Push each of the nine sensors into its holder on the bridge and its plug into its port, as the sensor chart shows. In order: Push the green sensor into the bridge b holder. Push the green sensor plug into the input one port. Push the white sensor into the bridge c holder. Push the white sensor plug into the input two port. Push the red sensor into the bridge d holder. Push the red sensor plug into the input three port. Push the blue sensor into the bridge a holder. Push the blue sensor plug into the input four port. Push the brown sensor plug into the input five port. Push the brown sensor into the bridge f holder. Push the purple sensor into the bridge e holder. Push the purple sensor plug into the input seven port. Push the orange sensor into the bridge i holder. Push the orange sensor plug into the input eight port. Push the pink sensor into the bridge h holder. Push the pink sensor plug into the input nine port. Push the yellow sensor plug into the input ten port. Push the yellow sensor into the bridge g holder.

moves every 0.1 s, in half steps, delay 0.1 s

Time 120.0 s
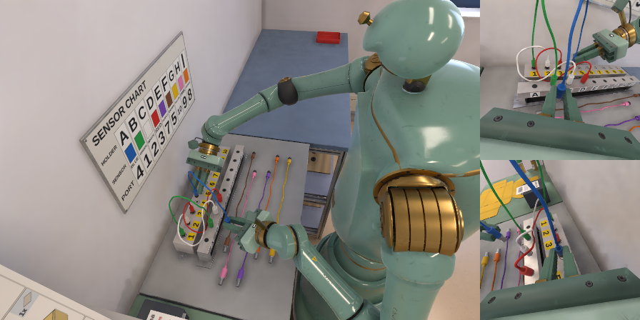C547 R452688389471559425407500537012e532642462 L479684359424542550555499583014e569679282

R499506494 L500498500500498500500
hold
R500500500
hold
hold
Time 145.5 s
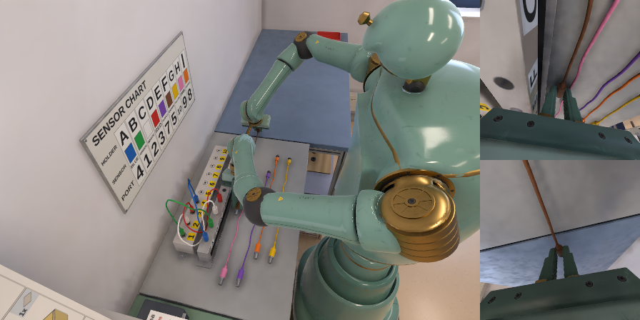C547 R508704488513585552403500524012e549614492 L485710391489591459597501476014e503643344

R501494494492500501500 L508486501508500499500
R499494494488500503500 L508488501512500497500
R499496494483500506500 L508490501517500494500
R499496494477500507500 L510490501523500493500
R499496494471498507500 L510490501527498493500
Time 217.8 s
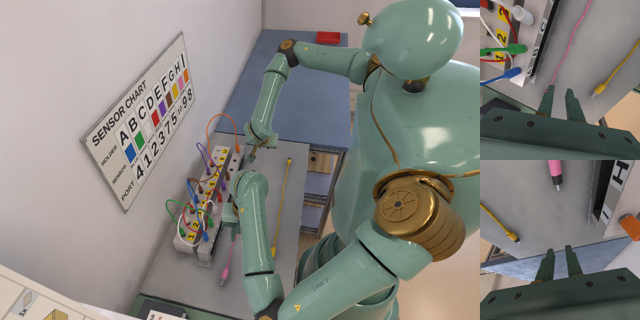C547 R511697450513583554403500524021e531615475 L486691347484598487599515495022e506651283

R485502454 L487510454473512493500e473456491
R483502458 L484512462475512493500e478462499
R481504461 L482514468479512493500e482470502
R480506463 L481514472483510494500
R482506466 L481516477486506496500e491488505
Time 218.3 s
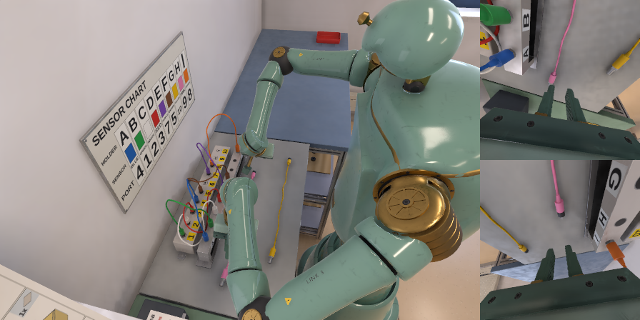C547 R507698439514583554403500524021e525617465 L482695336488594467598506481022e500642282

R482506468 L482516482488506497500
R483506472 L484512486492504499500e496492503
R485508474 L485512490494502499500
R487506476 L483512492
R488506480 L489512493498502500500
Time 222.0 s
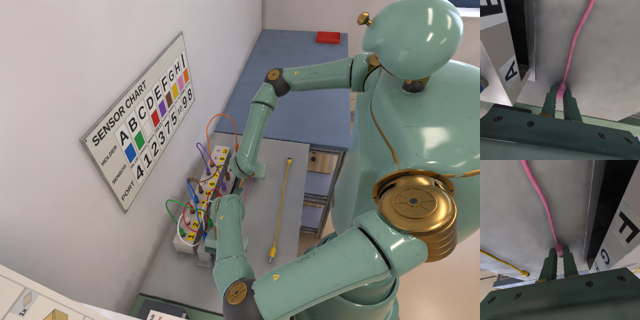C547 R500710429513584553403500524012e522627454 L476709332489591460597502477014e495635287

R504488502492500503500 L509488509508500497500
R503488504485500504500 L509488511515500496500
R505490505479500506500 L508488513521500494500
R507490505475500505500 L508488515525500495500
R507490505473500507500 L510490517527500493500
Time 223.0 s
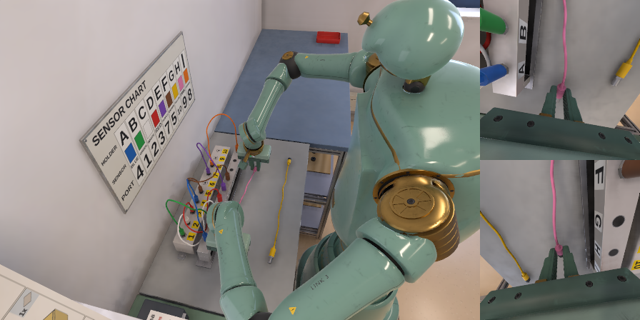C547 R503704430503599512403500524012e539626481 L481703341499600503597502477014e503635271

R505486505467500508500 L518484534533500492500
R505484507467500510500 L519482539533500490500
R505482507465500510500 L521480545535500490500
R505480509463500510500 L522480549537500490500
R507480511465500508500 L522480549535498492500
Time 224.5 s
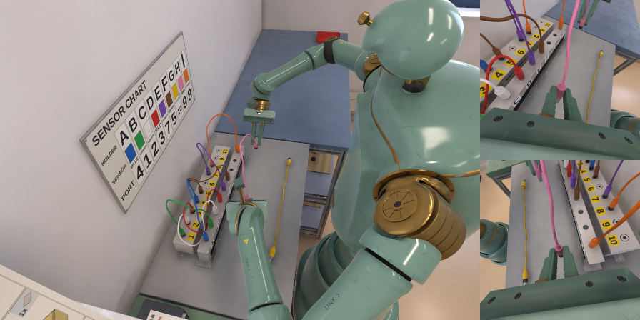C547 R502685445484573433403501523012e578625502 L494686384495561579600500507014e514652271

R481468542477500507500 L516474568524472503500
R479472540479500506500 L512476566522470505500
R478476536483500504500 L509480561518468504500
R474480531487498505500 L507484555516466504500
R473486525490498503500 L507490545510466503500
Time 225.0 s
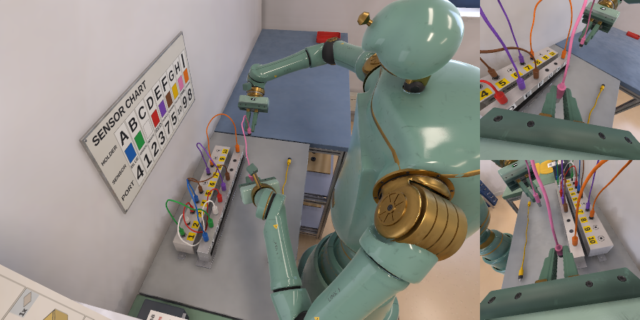C547 R497678454482560422403500523012e577626502 L497681400474547584596500529014e523667282

R472492517 L505494539506468503500
R467496506498500500500 L504498533502468502500
R462500497e466520484 L503500529502468502500
R455500488 L501500528500470502500
R450502482500500500500e457530475 L501500528500472500500
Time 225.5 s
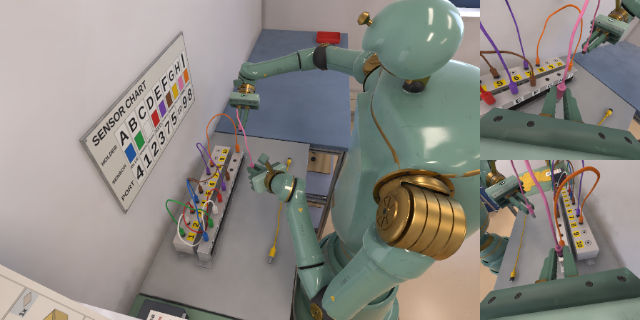C547 R486677456482557419402501522012e567630498 L498680410449543574582500557014e544682304

R446502477e452534468 L501502524500474500500
R451506476 L504502521500476500500
R451502474 L504500521500478500500
R453502474500500502500e456514466 L504500519500480500500
R457502475 L502500518500484500500e520498537
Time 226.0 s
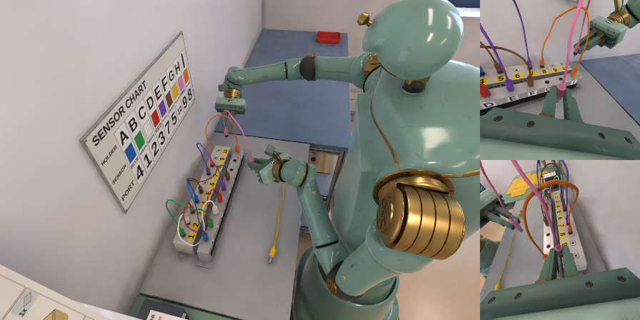C547 R473678450482556419402500521012e554636489 L498680416434543562568499573014e556684319

R465502474 L502498518500486502500e507496529
R473502477 L502498514500488502500e499496524
R480502479 L503498512502490500500
R488504482 L501498510502494500500e492498513
R494506483 L501500508500496500500e485496508
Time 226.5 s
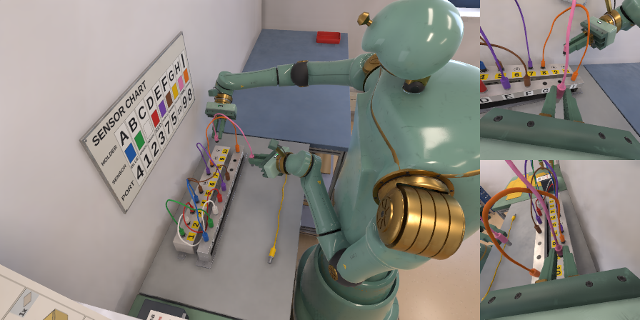C547 R466679444482556419402500521012e547637484 L499680420428542555560499580014e557683325

R495510487 L499500506
R497512488 L502500504500498500500e489498505
R497514488 L502500502500496500500
R497518490
R497520492 L502502500500498500500e492498501
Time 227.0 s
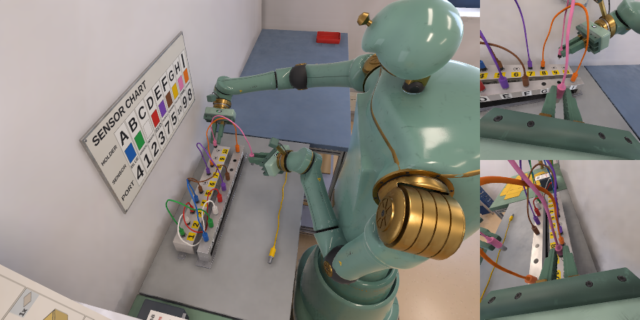C547 R465683441482556419402500521012e546639482 L499680421426542553558499581014e555683326

R499520492 L500502500
R499520492
R499520494 L500500502
R498518496 L500500500500498500500
R498516496 L500500500
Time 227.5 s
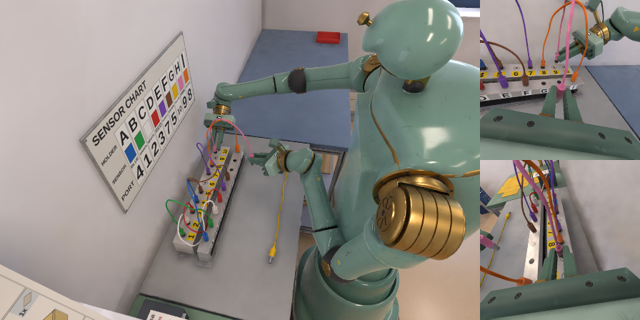C547 R465688439482556419402500521012e545642479 L499681421426542552557499582014e554683327

hold
R500502498
hold
R500500500498500500500
hold
hold
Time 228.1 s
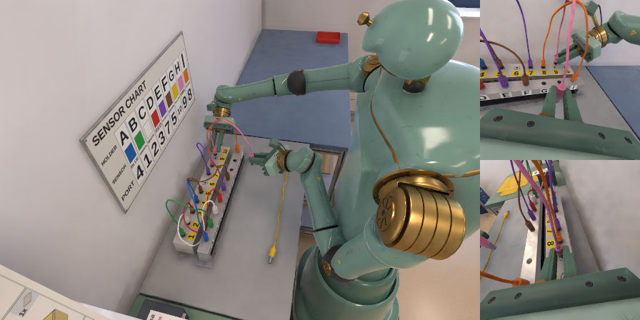C547 R464690439482555419402500522012e544642478 L498681421426542552557499582014e554683327

hold
R500500498
R500504498
R500506498
R500506500
R500506500
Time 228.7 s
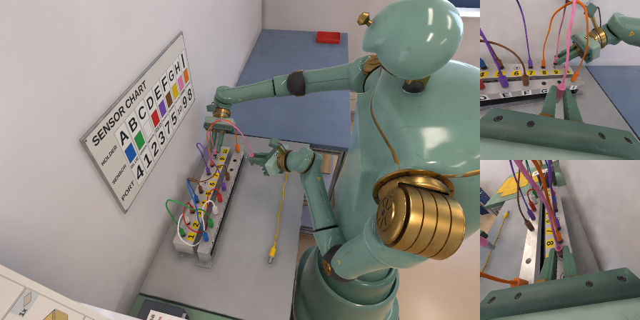C547 R464691439482555419402500522012e544643477 L498681421426542552557499582014e554683327

R500506500
R500508498
R500508498
R500510500
R500510500
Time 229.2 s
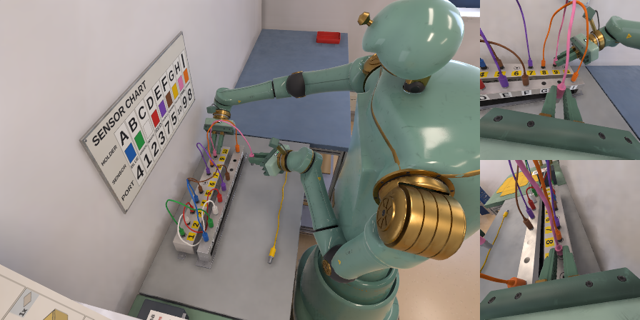C547 R464692439482555418402500521012e543644476 L499681421426542552557499582014e554683327

R500512502
R500514502
R500516502
R500518500
R500516500
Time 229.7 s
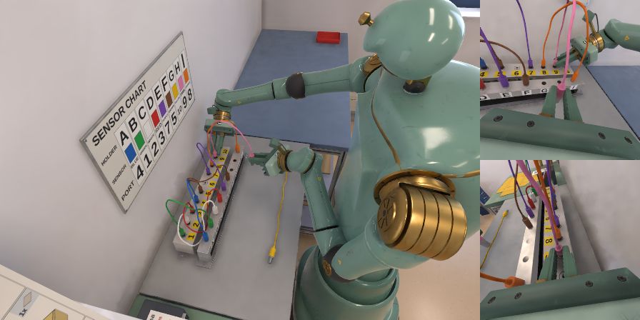C547 R464694439482554418402500521012e543644475 L499681421426542552557499582014e554683327

R500518500
R500520500
R498502500502500500500
hold
R498502500502500498500
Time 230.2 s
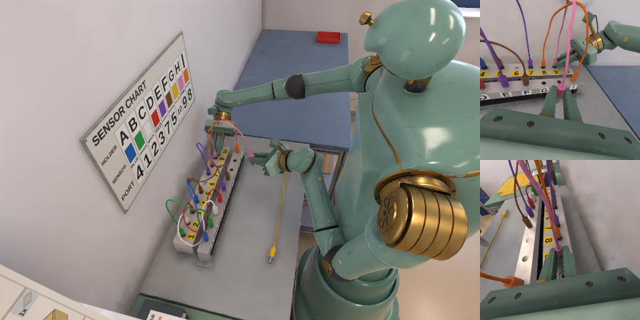C547 R464694439482554418402500521012e543645475 L499681421426542552557499582014e554683327

hold
hold
hold
R500498500504502500500
R500496500
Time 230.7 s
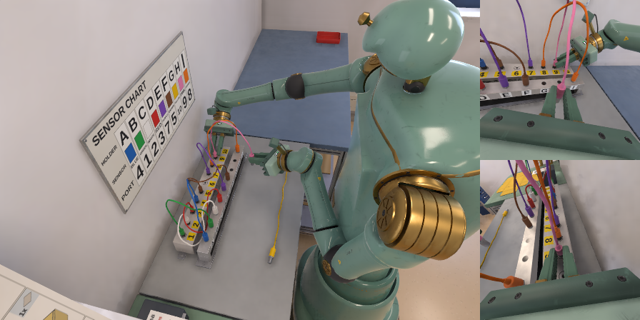C547 R464694439482555418402500522012e543644476 L499681421426542552557499582014e554683327

hold
hold
hold
R500496500500500500515
R500496500500500500512
hold
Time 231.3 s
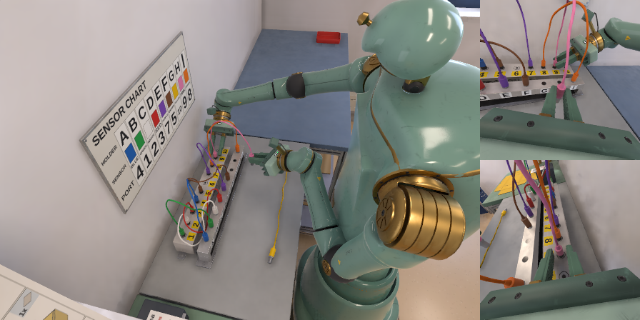C547 R464693439482556419402500522025e544644476 L498681421426542552557499582014e554683327

hold
R502498502
R502492504
R503488506
R505486511
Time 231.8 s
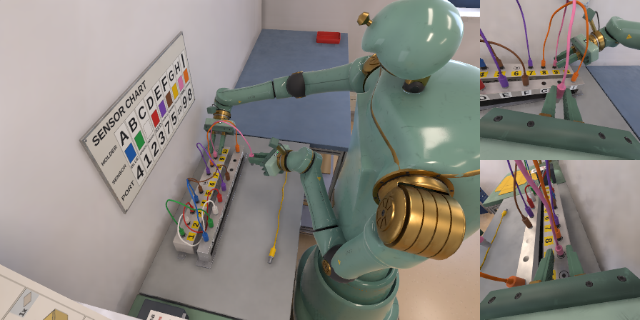C547 R464692440482556419402500522024e544643477 L498681421426542552557499582014e554683327

R505484513
R504484515
R504484519502500500500
R506484521506500499500
R507486523510500497500
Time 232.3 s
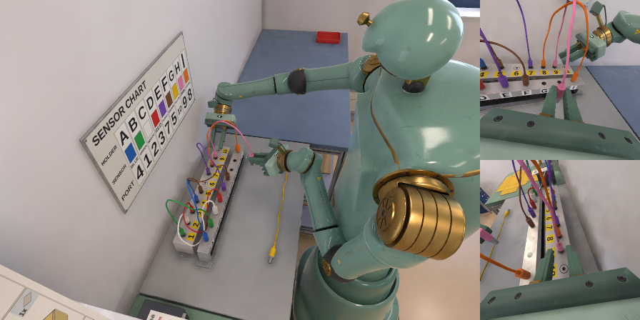C547 R465688444482557420402500522024e546641480 L498681421426542552557499582014e554683327

R509486527515500496500
R512484534521500494500
R517482542525500495500
R520482549527500493500 L500500502
R524484551529500491500 L497500506e487496505
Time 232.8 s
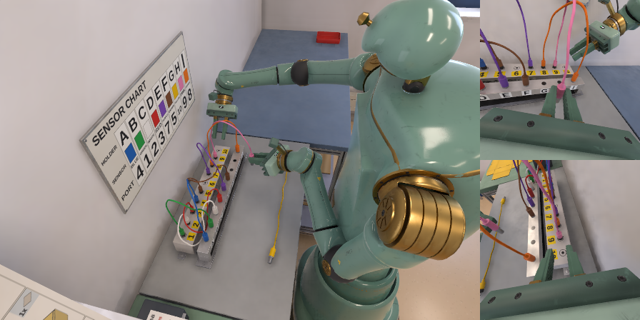C547 R469685454485572433403500522024e549635486 L498681421426542552557499582014e554683327

R524484551531500492500 L495500509
R528488554531500492500 L495502511e479494508
R530490552531498492500 L494502513
R529490546531500492500 L494504513
R530494538533500492497 L492502513500498500500e486494512
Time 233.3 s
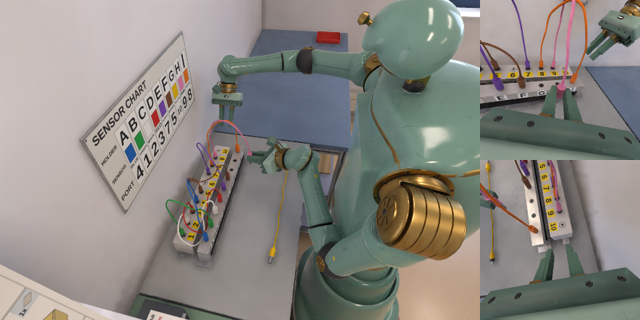C547 R476682468490589456403501523024e553627492 L497682425426542552557499582014e550681329

R532496532533500492500 L490502515
R541502527533500492500e522474519 L490502517e476492513
R550508520533500492500 L490504515
R560510517533500492500 L490504515e479492509
R567512512531500492500 L490504515
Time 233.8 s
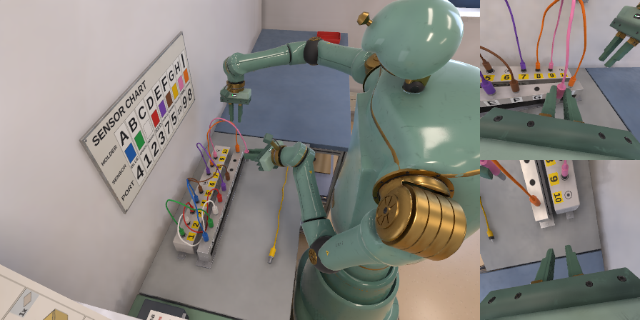C547 R487683476496599486403500523021e560622497 L494683429425542551556500583014e545679332

R571512509531500490500 L488504513500498500500
R576514507531500490500 L487502510
R574514503531500492500 L487502508
R573516499531500492500 L489502507
R565516496531500490500 L487502505
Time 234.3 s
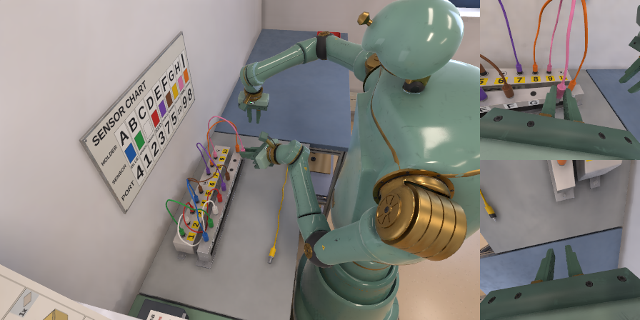C547 R507687478503599515403499523021e569620501 L490684432424542550555500583014e542678335

R559516497529500489500 L485502504500498500500
R551516494527500491500 L485502504
R549516492527500491500 L485502504
R546514489527500493500 L488504503
R542514489525500493500 L488504501
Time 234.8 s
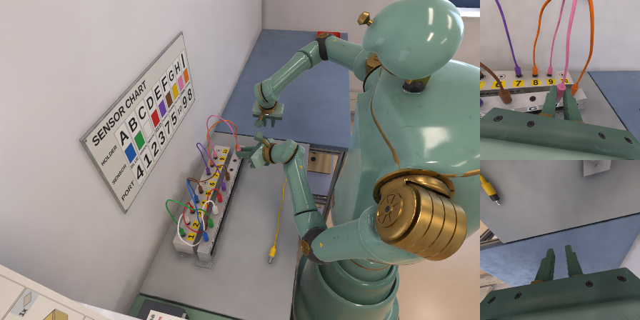C547 R520691477509591540403499523021e568621501 L486685433424542549554500584014e541677336

R538514488523500493500 L488502501
R535514492519500494500 L490502503
R533514492515500496500 L490502503e488494503
R533512494513500495500 L492500503
R529512493508500497500 L492502501
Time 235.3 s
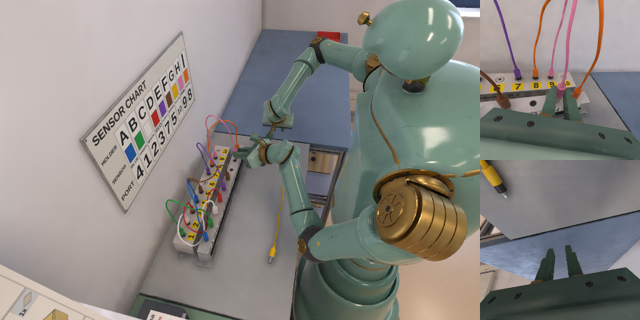C547 R530695475513583554403500523021e564623499 L483686434424542549554500584014e538676337

R525510491506500499500 L492502501
R519508494504500498500
R508502497
L500498500
hold
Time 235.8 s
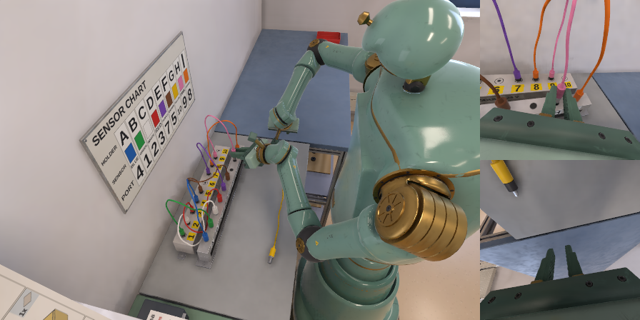C547 R533697474513581557403500523021e563624498 L482686434424542549554500584014e537675337

R502500500
L500502500
L500506498
L502508498
L502508498
L500508500
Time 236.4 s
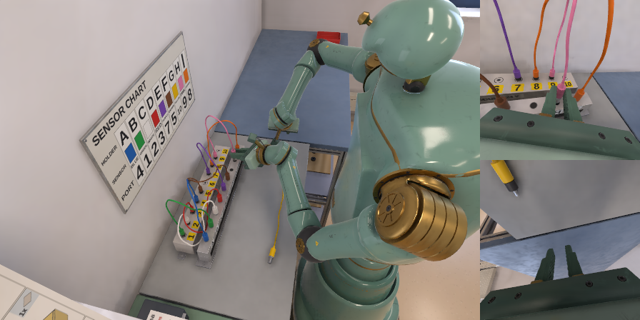C547 R534697474514581557403500523021e563624498 L482688434424542550555500584014e538675337

L500508500
L500508500
L502508500
L500510500
L500510500
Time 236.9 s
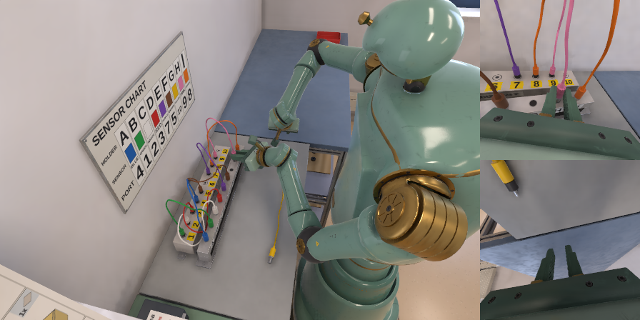C547 R534697474513581557403500523021e563624498 L482690434424542550554500584014e538676336

L500512500
L500512498
L500512498
L500516500
L500518500
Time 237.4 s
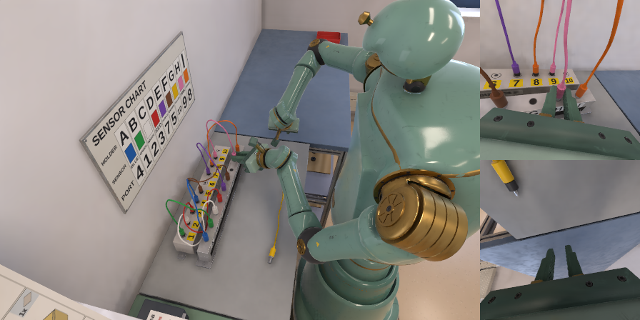C547 R534697474513581557403500523021e563624498 L482691434424541550555500584014e538676336

L500520500
L500518500
L500518500
L500522502
L498500502500500500500
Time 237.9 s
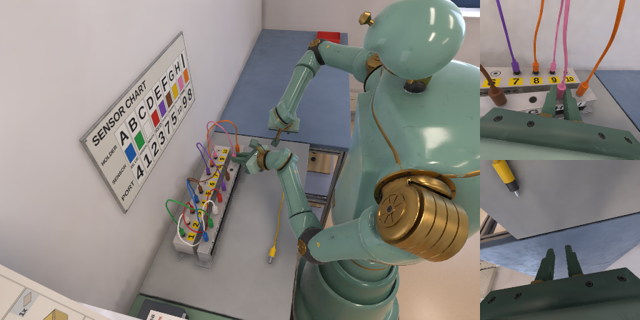C547 R534696473513581557403500523021e563624498 L482692434423540550554500584014e538676336

L500502502498500496500
hold
hold
hold
hold
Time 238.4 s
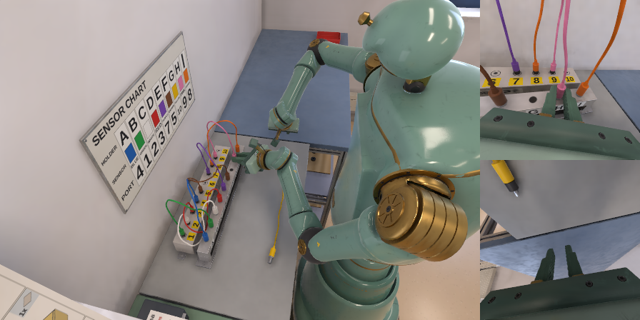C547 R534697474513581557403500523021e563624498 L482692434423541549554500584014e539676336

L500498502498500498500
L500496502
hold
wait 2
L502496500500500498515
L502496500502500498512
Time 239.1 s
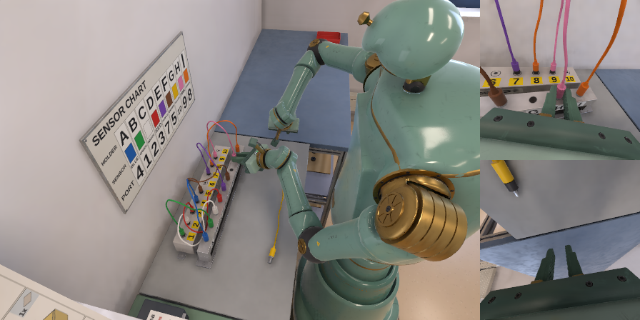C547 R534697474514581557403500523021e563624498 L482692434424542549554500584020e539676337

L502496500502500500500
hold
L502498498
L504494497
L508490497
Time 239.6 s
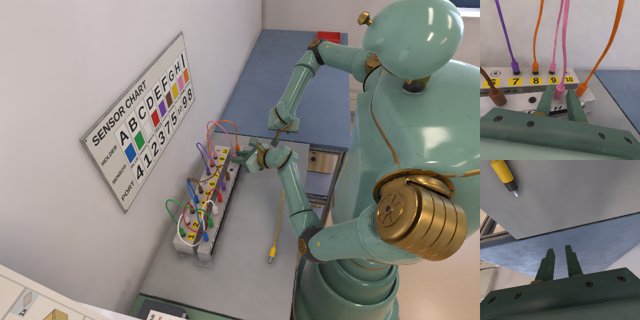C547 R534697474514581557403500523021e563624498 L483691434424542549554499584026e539676336

L511490495498500500500
L511488495498502500500
L511488493496502500500
L513488492496502498500
L515488490492504497500
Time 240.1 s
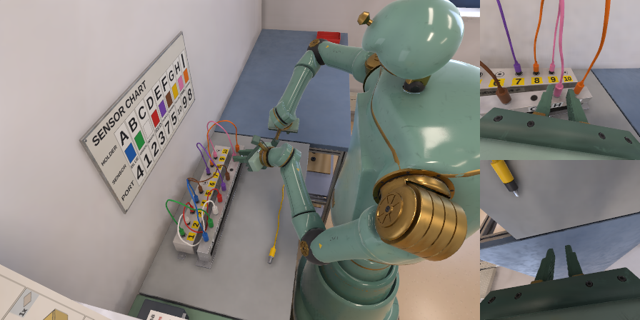C547 R534697474514581557403500523021e563624498 L486688432425544549555501583026e541677336

L516488488488508497500
L516490486485510494500
L516492484483510492500
L518496482479512491500
L519498476477514491500e495500495
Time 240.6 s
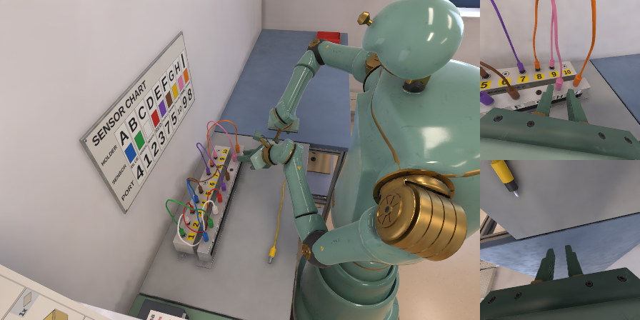C547 R534697474514581557403500523021e563624498 L490686428432555549563509577026e542678334

L520500466475516491500
L518502454473516491500
L519506446471516488500
L518506438471516488500
L516506431471518488500
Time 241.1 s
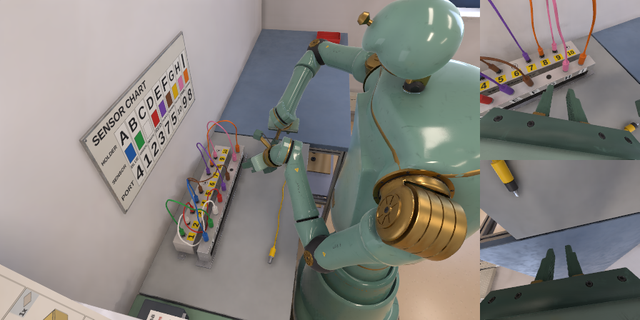C547 R534697474513581557403500523021e563624498 L495687416445572543575520563026e543679331

L515508425471518488500
L516508421469516488500e518508486
L514506437475512491500e498502484
L506502470486506496500e459492475
Le427482469
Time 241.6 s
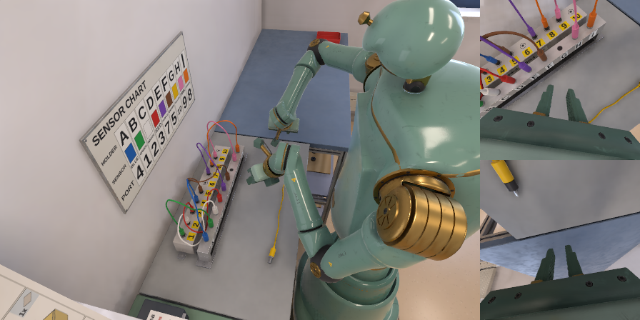C547 R534697474513581557403500523021e563624498 L499688401456584533584525548026e542680325

Le415474468
Le415468470
L500500498e413460471
Le414450475
Le416442480
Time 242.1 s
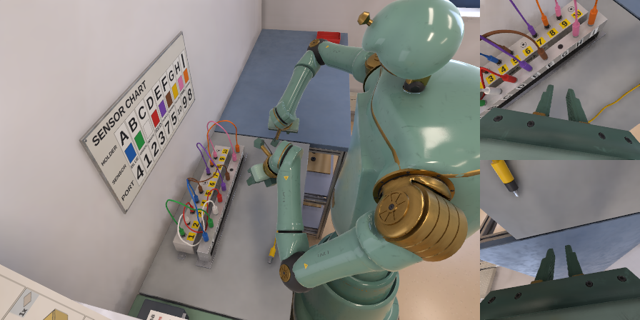C547 R534697474513581557403500523021e563624498 L499688401456584532584526548026e520671317

Le417434484
Le423428491
Le428422495
Le433418502
L500500498500500498496e441414507
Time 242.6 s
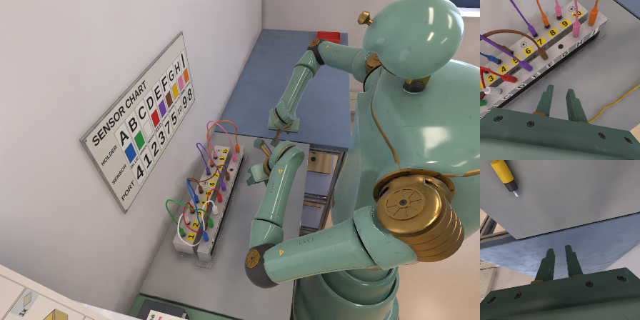C547 R534697474514581557403500523021e563624498 L499688401456584532584526548026e501652315

L505502478491506495500e456430495
L512504449479514491500
R500500496 L516506431473518489500
R501500494 L516506433471518486500
R503500490 L515508439469518486500
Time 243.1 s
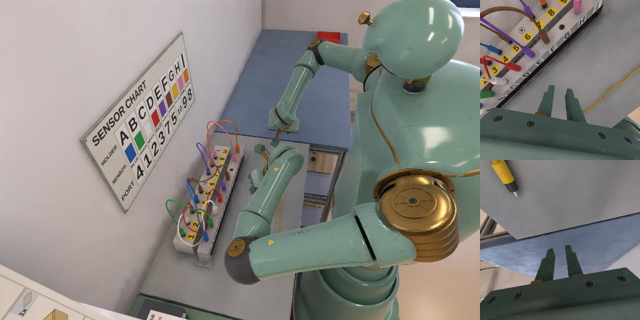C547 R534697473514581557403500523021e563624498 L501689388466591522590526534022e494640310

R504500486 L517508446469518488500
R502502480 L516508450469518490500
R503502476 L514508449469518488500
R503502474 L514510449469518488500
R504502470 L514510451471518488500
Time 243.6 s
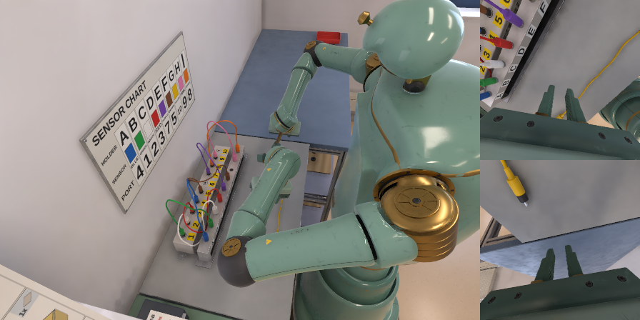C547 R534697468513581557403500523021e559625496 L505692375477597500597522512022e491634308

R504504468 L512510453471518488500
R504504466 L512510455473516491500
R504504466 L511510457473516491500
R502504466 L513510459473516491500
R502504464 L513510463475514491500
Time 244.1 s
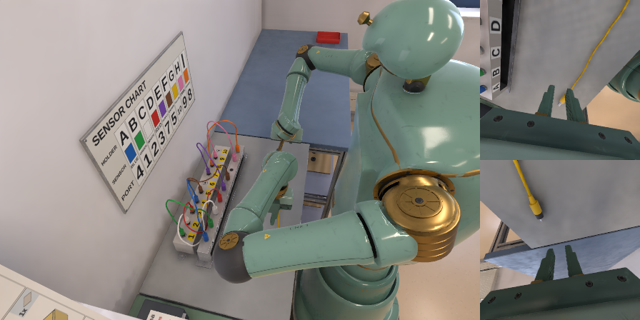C547 R535699459513581557403500523021e551626491 L509695363485597479599513492022e490630309

R502504464 L510508465477514491500
R504504466 L508508465479512491500
R506504468 L508508467483510494500
R506504470 L508508471487508494500
R503502472 L509508473489508495500
